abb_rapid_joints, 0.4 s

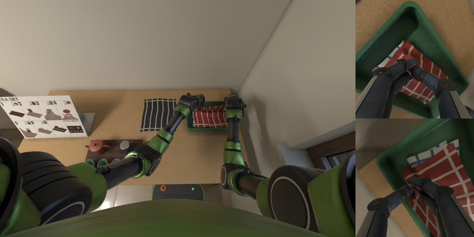R joints 7 7 93 -16 -47 -161, 626 -321 869, 24 -9 -97, -90 35 -26, 0, tips 0 -8 144, 12 1 146, -12 0 145. L joints -31 20 75 16 -40 157, 621 -128 868, 24 -17 -96, 66 -69 29, 0, tips 0 0 143, 12 -4 146, -12 -2 147. Torso joints 667. Base. Camera 100 0 1655, 48 1 -88, 2 -100 0
T_ROB_R: MoveAbsJ [7.2,7.4,93.2,-15.6,-47.3,-161.4], vmax, fine, tool0;
T_ROB_R: g_MoveTo 0.0;
T_ROB_R: Set_thumb [0.0,-8.0,144.0];
T_ROB_R: Set_index [11.5,0.8,146.0];
T_ROB_R: Set_middle [-11.5,0.3,144.9];
T_ROB_L: MoveAbsJ [-31.0,20.4,74.6,15.8,-39.6,156.9], vmax, fine, tool0;
T_ROB_L: g_MoveTo 0.0;
T_ROB_L: Set_thumb [0.0,0.0,142.9];
T_ROB_L: Set_index [11.5,-3.7,146.4];
T_ROB_L: Set_middle [-11.5,-1.5,147.1];
Set_torso [666.9];
Set_base [0.0,0.0,0.0];

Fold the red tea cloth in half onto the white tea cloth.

T_ROB_R: MoveAbsJ [7.9,3.4,94.4,-16.2,-44.7,-160.3], vmax, fine, tool0;
T_ROB_R: Set_thumb [0.0,19.6,126.4];
T_ROB_R: Set_index [11.5,-21.4,132.0];
T_ROB_R: Set_middle [-11.5,-19.5,132.4];
T_ROB_L: MoveAbsJ [-32.5,17.0,76.1,16.0,-37.6,156.7], vmax, fine, tool0;
T_ROB_L: Set_thumb [0.0,-25.0,126.1];
T_ROB_L: Set_index [11.5,19.7,132.3];
T_ROB_L: Set_middle [-11.5,23.1,131.5];
Set_base [-0.1,0.2,0.0];
